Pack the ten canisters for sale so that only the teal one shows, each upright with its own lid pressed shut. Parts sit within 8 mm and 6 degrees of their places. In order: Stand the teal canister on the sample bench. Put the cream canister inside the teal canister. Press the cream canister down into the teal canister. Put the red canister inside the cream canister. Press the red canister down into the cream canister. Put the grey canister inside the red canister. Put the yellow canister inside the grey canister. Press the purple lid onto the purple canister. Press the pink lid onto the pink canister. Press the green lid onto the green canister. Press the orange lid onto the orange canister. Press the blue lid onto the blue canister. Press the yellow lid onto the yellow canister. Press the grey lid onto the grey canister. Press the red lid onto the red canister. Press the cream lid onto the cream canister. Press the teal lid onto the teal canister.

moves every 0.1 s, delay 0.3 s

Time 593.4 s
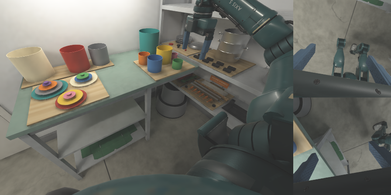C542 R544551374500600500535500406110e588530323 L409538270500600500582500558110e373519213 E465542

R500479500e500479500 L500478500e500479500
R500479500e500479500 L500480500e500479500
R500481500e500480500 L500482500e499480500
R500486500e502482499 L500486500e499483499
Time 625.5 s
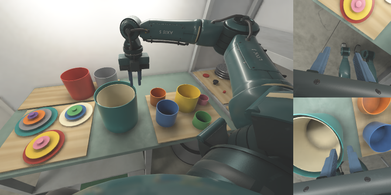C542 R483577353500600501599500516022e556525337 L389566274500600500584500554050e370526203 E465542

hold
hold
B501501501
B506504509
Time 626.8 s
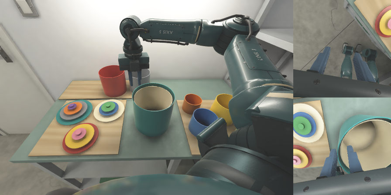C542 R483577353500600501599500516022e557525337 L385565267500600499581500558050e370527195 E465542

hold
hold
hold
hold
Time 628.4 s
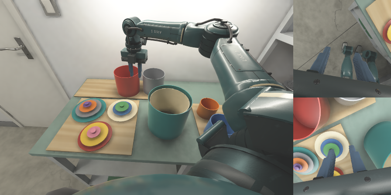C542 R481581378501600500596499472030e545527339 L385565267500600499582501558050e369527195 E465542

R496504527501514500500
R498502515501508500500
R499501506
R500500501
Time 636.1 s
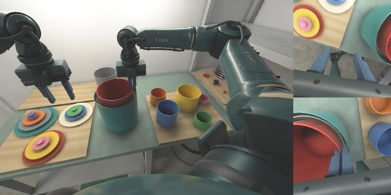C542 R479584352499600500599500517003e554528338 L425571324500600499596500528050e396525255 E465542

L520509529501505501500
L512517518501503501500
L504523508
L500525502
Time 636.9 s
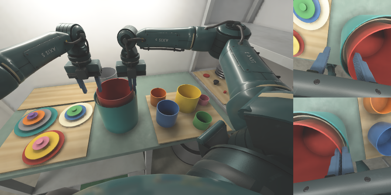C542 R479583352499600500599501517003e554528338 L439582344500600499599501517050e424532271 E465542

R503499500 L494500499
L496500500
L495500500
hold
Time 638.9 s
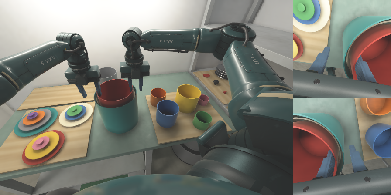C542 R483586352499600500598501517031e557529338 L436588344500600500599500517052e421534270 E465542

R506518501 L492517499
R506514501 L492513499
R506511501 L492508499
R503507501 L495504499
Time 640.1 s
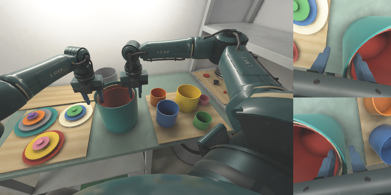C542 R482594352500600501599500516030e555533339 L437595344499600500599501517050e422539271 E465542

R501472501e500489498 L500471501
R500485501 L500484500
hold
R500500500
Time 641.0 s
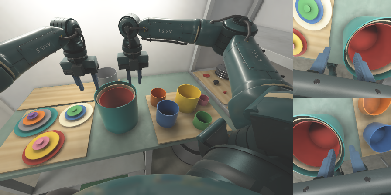C542 R482576353500600501599500516030e555525337 L436577345499600500599501517050e424529271 E465542

L481495473500495500500
L478495466500495500500
L478495464499495500500
L478495464499494499500
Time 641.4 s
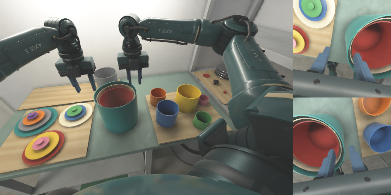C542 R482576353500600501599500516030e555525337 L433576340499600500598501520050e418529269 E465542

L478495465499494499500e464492469
L477494464500494500500e467493469
L477493464499494500500e470495468
L477493464499494499500
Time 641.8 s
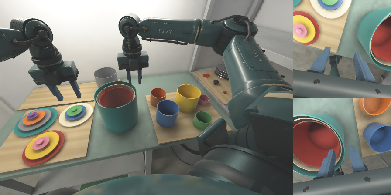C542 R482576353500600501599500516030e556525337 L424574325500600500596500528050e399527257 E465542

L476493464499494500500
L474493464500494500500
L473493463500494500500
L473494463499494500500
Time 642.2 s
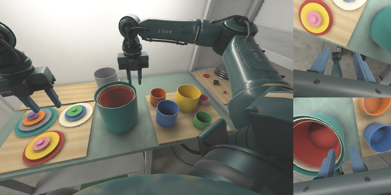C542 R482576353500600501599500516030e556525337 L414572310500600500593500536050e386525244 E465542

L475495463499494500500
L476495464499494499500
L476495464500495499500
L475495465500495500500
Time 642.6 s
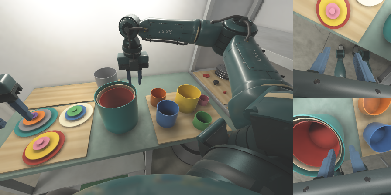C542 R482576353500600501599500516030e556525338 L403569295499600500590501544050e376525228 E465542

L475495465499494500500
L475495465499494500500e495501462
L477496468499495500500e497501465
L482496474500496500500e499501472
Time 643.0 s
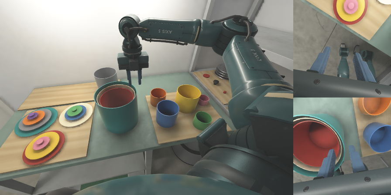C542 R482576353500600501599500516030e556525338 L393567280500600500586500551050e371526211 E465542

L488496483500497500500
hold
hold
L500500500
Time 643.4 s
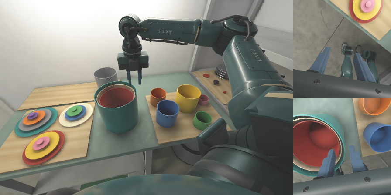C542 R482576353500600501599500516030e556525338 L384565267500600500582500557050e369527196 E465542

hold
B502501504
B507504516
B514509532
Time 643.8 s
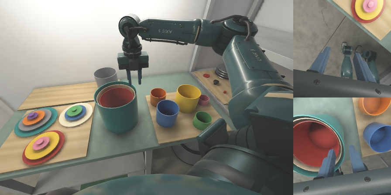C542 R482576353500600501599500516030e556525337 L384565266500600500582500558050e369527194 E465542

B521513548
B527517560
B530519567
B531520570
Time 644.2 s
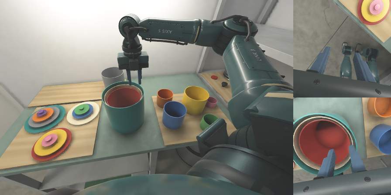C542 R482576353500600501599500516030e558525336 L383564266500600500582500558050e370527196 E465542

B529519568
L500500500 B526517561
B521513548
B515509534
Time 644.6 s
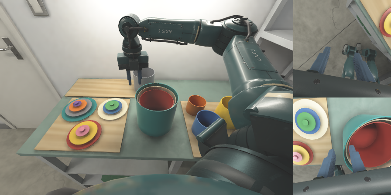C542 R482576353500600501599500516030e560525335 L384565266500600500582500558050e370527197 E465542

B507504517
hold
hold
hold
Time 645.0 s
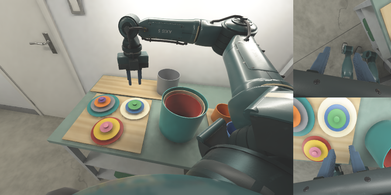C542 R482576353501600501599499516030e557525337 L384565266500600500582500558050e370527195 E465542

hold
hold
hold
R511503512500505500540
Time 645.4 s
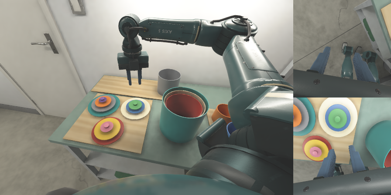C542 R482576353500600501599500516030e555525337 L383565266500600500582500558050e369527194 E465542

R522506524500511500540
R531507534500515500540
R535507539500517500540
R537509542500518500534
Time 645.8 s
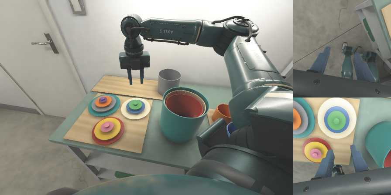C542 R485577356500600501599500512040e557525337 L384565266500600500582500558050e369527194 E465542

R538510543500518500500
R538511544501518500500e509503497
R539510544501518500500
R539509545500518500500
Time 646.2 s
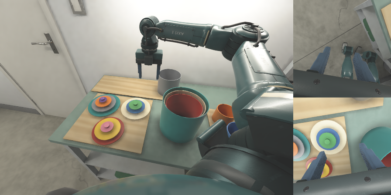C542 R499580373500600500599500487076e564529336 L383565266500600500582500558050e369527194 E465542

R539509544500518500500
R537508543501518499500
R535507541501517499500
R528506534501514500500
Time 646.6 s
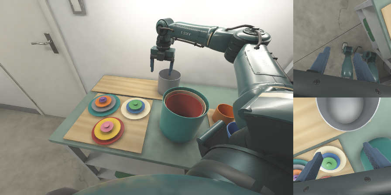C542 R516584392500600500592500461088e566531335 L383564266500600500582500558050e369527194 E465542

R520506525500511500500
R510503514
R502501505501502500500
hold
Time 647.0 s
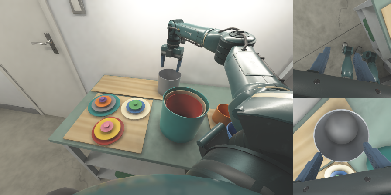C542 R530587407500600500581500441088e560533337 L383564266500600500582500558050e369527194 E465542

hold
R497513499
R496527497
R497536496
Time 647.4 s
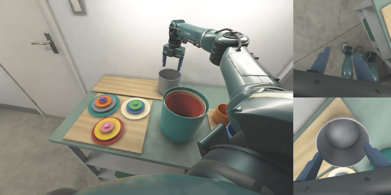C542 R531588409500600500579500438088e556534339 L383564266500600500582500558050e369527194 E465542

R499536496
R500529498
R500519500500500500520
R499509501
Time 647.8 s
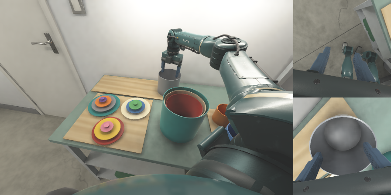C542 R530599408500600500579500438088e558537338 L383564266500600500582500558050e369527194 E465542

hold
hold
hold
hold
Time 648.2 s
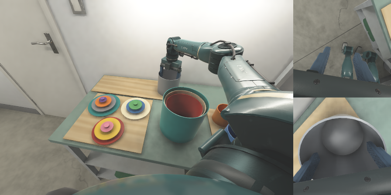C542 R530606408500600500579500438103e557541339 L383564266500600500582500558050e369527194 E465542

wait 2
R499485497
R498469493
R494456484e519476493
R489454475500501500500e522477492
R485455470
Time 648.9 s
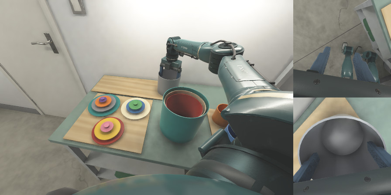C542 R530604407500600500579500438104e558540338 L383564266500600500582500558050e369527194 E465542

R484456470
R483455469499501500500
R482454468
R482456466500501500500
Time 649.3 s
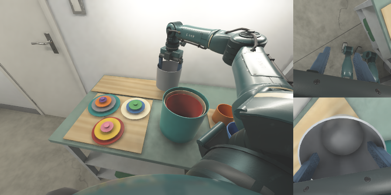C542 R526586399501600501578500438104e567532335 L383564266500600500582500558050e369527194 E465542

R482459464
R481465460
R478471456499501500500
R476481453e501490497
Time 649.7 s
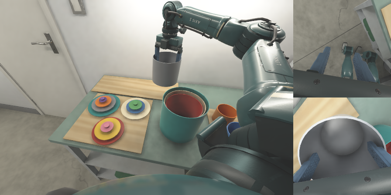C542 R519567385501600501578500437104e571526333 L383565266500600500582500558050e369527194 E465542

R475490453e500492498
R478496460499501500500e497494500
R483498471
R490499485
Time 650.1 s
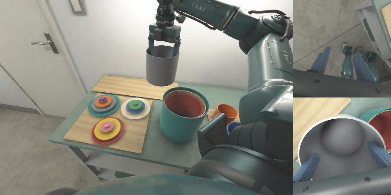C542 R510555367501600501577500436104e572522331 L383565266500600500582500558050e369527194 E465542

hold
R499500499
hold
hold
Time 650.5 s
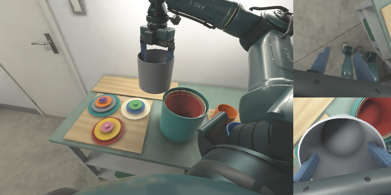C542 R503555355501600500576499435104e571521331 L383565266500600500582500558050e369527194 E465542

R500499500
B499500499
B499500497
B499501496
B499501494
B498502492
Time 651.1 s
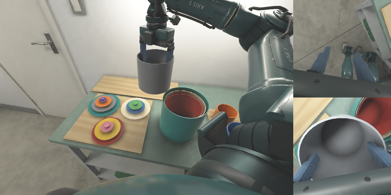C542 R503555354501600500576499435104e571521331 L383565266500600500582500558050e369527194 E465542

B497502490
B497502489
B497502488
B496503487
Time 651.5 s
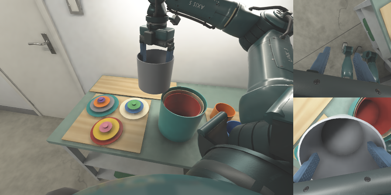C542 R503555354501600500576499435104e571521331 L383565266500600500582500558050e369527194 E465542

B496503486
B495503484
B495504483
B495504483
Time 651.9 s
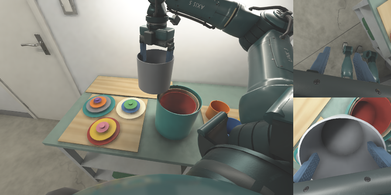C542 R503555354501600500576499435104e571521331 L383565266500600500582500558050e369527194 E465542

B496504483
B495503482
B495503482
B495504482
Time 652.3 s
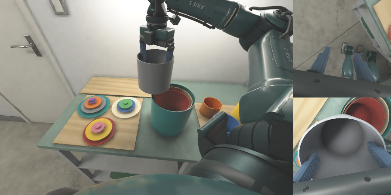C542 R503555354501600500576499435104e571521331 L383565266500600500582500558050e369527194 E465542

B495504482
B495504483
B496503484
B496503484
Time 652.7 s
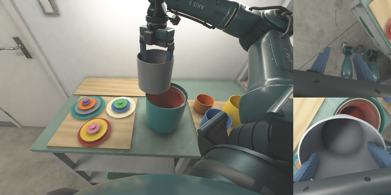C542 R503555354501600500576499435104e572521330 L383565266500600500582500558050e369527195 E465542

B496503485
B496503486
B496503487
B497502488
